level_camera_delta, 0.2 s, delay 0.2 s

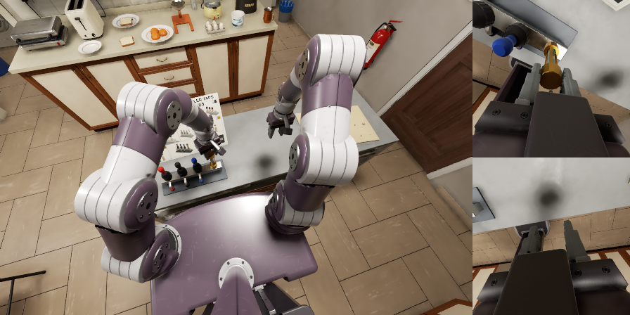R 173 637 453, -1 100 0, 96 1 28, 40. L -116 693 379, 0 100 0, 83 0 56, 35. Base. Camera 1713, 0 89 46, 100 0 0

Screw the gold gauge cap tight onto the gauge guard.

R500500500 L500501499500564500496 B500500500
